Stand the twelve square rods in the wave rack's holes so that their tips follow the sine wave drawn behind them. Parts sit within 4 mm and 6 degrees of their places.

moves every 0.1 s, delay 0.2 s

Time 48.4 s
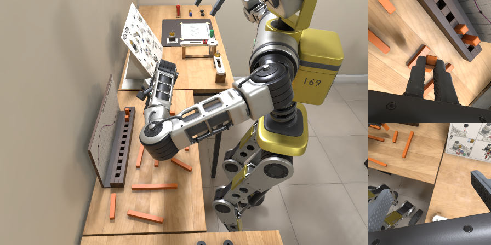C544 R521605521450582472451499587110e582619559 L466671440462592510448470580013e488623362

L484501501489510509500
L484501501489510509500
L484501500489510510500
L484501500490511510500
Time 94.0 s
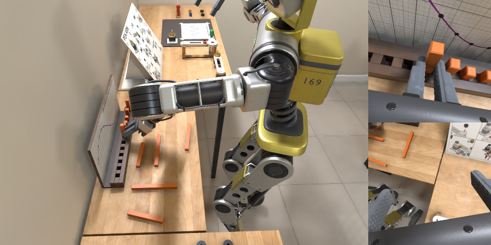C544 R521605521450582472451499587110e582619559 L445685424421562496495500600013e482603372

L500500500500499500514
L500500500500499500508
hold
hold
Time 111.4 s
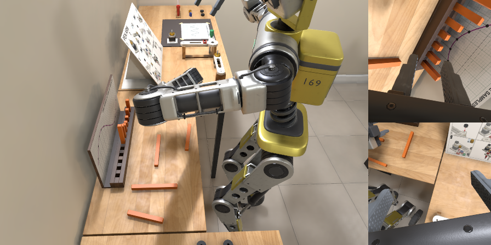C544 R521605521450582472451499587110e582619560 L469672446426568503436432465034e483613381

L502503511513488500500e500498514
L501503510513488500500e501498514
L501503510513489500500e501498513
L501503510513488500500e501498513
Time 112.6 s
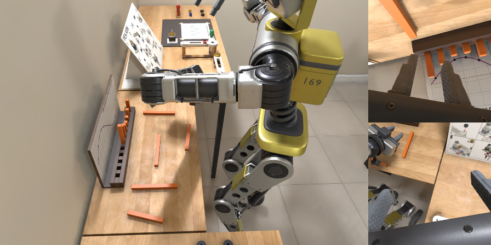C544 R521605521450582472451499587110e582619560 L471676459424565502473471408034e484612398

L500507509513488501500
L501508507512489500500e504505509
L501508506510491500500e503500510
L500507505507493500500
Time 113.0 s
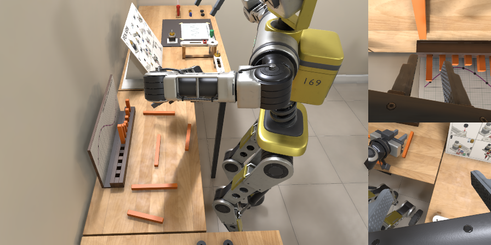C544 R521605521450582472451499587110e582619559 L471679462423564501491490401034e486614403

L500509505505496500500
L500509503503498500500
L500508502
L500507501
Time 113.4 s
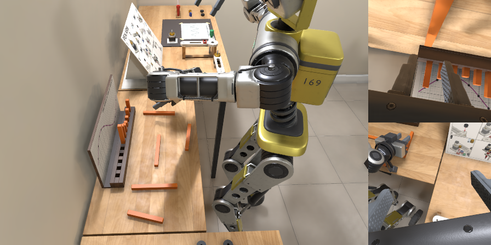C544 R521605521450582472451499587110e582619560 L471683465423564500500500400034e488616405

L500504500
hold
L500500500
hold
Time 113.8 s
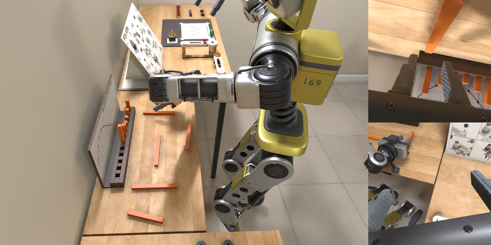C544 R521605521450582472451499587110e582619560 L471685465423564500500500400034e488618406

hold
L499505500
L498510500
L498513500
L498513500
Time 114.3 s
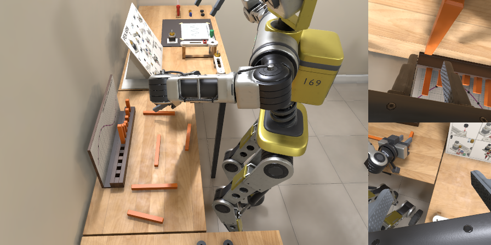C544 R521605521450582472451499587110e582619560 L470687465423564500500500400034e488619406

L499511500
L499509500
L499507500
L499505500
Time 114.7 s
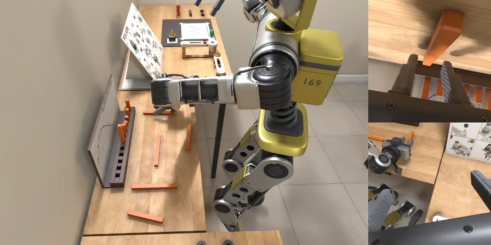C544 R521605521450582472451499587110e582619560 L470692465423564500500500400034e490622406

L500503500
L500502500
hold
hold
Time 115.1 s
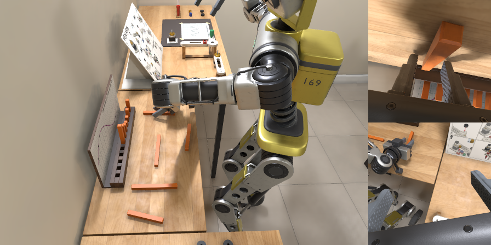C544 R521605521450582472451499587110e582619560 L470694465423564500500500400034e490623406

hold
L500500500500500500466
hold
hold
hold
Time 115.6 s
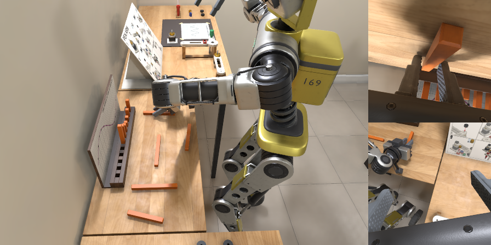C544 R521605521450582472451499587110e582619560 L470694465423564500500500400013e490623406

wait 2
L500491499
L501481498499501500500
L501473497497502500500e492479496
L500470494495504500500
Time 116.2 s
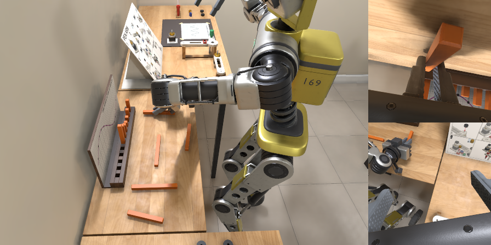C544 R521605521450582472451499587110e582619560 L470690465423564501499500400013e489620405

L500472491492507500500
L499477489489511499500
L499481488488512500500
L499484487487512500500
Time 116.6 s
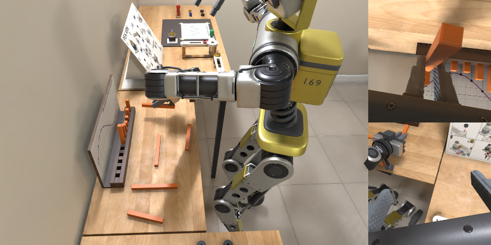C544 R521605521450582472451499587110e582619559 L470678461424565502488488401013e485610402

L500486487487512500500
L500488486487512500500
L500490485488513500500
L499491485488513499500
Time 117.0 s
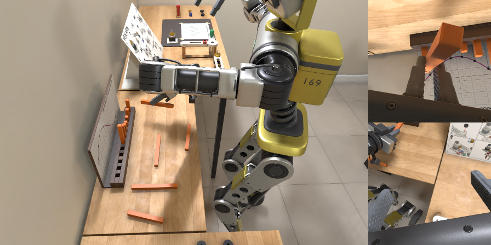C544 R521605521450582472451499587110e582619559 L470672455424565503470470409013e483601397

L499492485487512499500
L499493486487512500500e500480492
L499494485487512500500
L499495486488512500500
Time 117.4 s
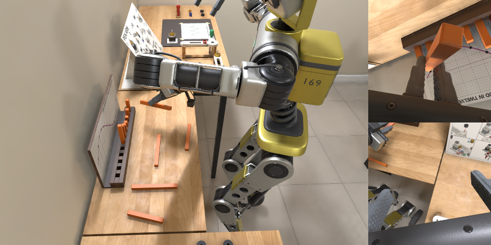C544 R521605521450582472451499587110e582619560 L469668449426567505454454424013e482593392

L498496486488512500500
L498496486487512500500
L498497487487512499500
L498498486488512499500
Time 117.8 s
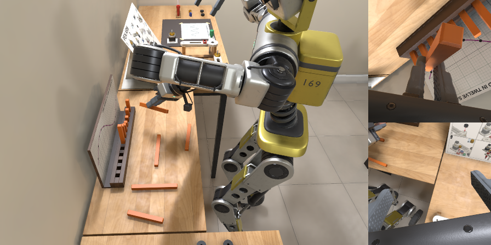C544 R521605521450582472451499587110e581619560 L469666443427568506441442444013e483586388

L498498486488513500500e502484492
L498498487488513500500
L498498487487512500500e502491489
L498499487487512499500e500499483
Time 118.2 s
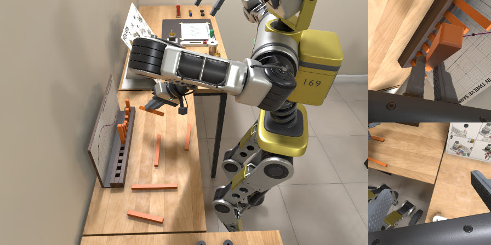C544 R521605521450582472451499587110e582619559 L468665437429570508432434468013e484579384

L497499488488512499500e500501481
L498500489488512500500e500502483
L498500488487512500500e500503483
L497498489487513500500e501502483
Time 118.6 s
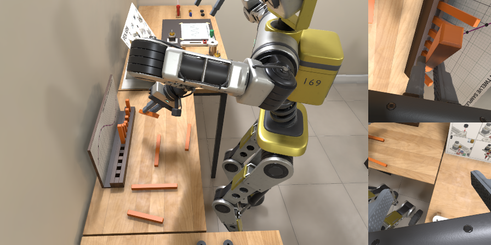C544 R521605521450582472451499587110e582619560 L467665431431572507428431493013e484579377

L497499489488513500500e501502483
L497500488488512500500e502503483
L497501488488512500500e502504484
L497501489487513500500e502504484
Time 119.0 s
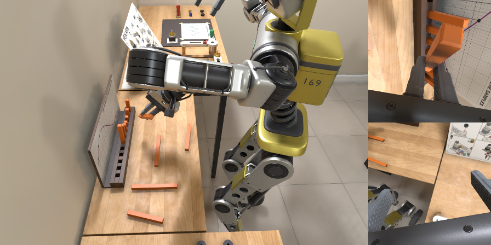C544 R521605521450582472451499587110e582619560 L466665426432573506429432520013e484580369

L497501490487513500500e502504485
L497501490488512500500e503504486
L496500490488512500500e503504486
L496500490487512500500e503504487
